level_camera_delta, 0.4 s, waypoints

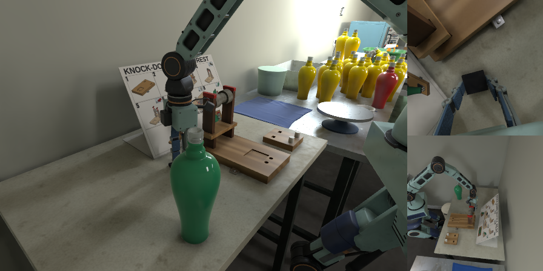R -59 394 615, 0 100 0, 49 0 -87, 59. Base. Camera 420, 1 45 89, 100 -2 0

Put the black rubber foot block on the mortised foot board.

R502485500500500500490 B500500500
